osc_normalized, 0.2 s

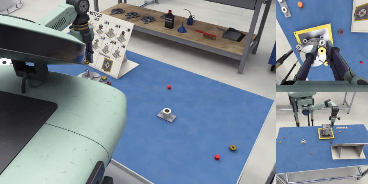R 699 198 206, 0 0 -100, 87 -50 0, 24. Base. Camera -195 -334 796, 76 24 -61, 30 -95 0

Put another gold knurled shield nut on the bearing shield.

[0.003, 0.006, -0.008, -0.002, -0.004, 0.005, 0.80, 0.000, 0.000, 0.000]
